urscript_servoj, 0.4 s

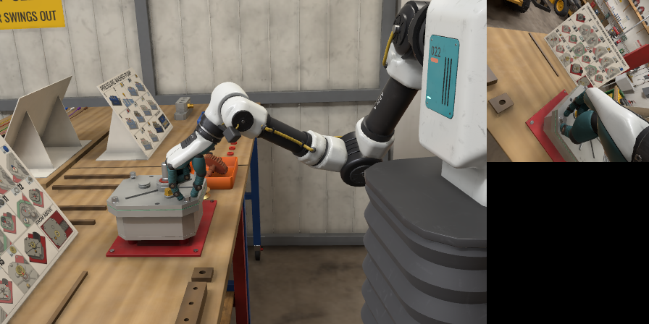R joints 6 30 118 23 -85 3, 455 -351 1019, 2 -15 -99, 99 13 0, 6, tips 13 33 124, 16 63 126, 7 45 63, -10 42 56, -22 42 51. Torso joints 462. Base. Camera 420 696 1442, -8 -94 -32, -99 10 -4
servoj([0.1129, 0.5157, 2.0671, 0.3934, -1.4815, 0.0437])
rq_move(238)
set_thumb([0.013, 0.033, 0.124])
set_index([0.016, 0.063, 0.126])
set_middle([0.007, 0.045, 0.063])
set_ring([-0.010, 0.042, 0.056])
set_little([-0.022, 0.042, 0.051])
set_torso([0.462])
set_base([0.000, 0.000, 0.0000])

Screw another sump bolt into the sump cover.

servoj([0.1826, 0.5810, 2.1395, 0.4657, -1.5956, 0.1107])
rq_move(225)
set_thumb([0.014, 0.029, 0.124])
set_index([0.015, 0.066, 0.125])
set_middle([0.007, 0.043, 0.072])
set_ring([-0.010, 0.040, 0.064])
set_little([-0.021, 0.039, 0.058])
set_base([0.000, 0.000, 0.0001])
